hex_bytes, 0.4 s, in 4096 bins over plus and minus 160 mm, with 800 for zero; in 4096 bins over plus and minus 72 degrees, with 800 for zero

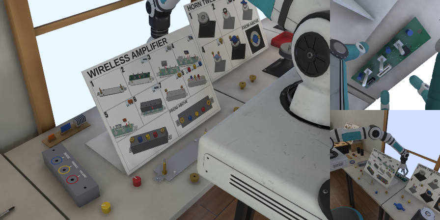R -17 647 1129, 0 100 0, -56 0 83, 94, tips 0 -55 147, 112 -37 129, 33 45 147, -32 44 147, -113 -36 129. Base. Camera 1505, 0 58 81, 100 0 0

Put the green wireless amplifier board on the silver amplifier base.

7EE7C77668007FF9225F58007E880080080080080B8158007FA80D800800800800800800800
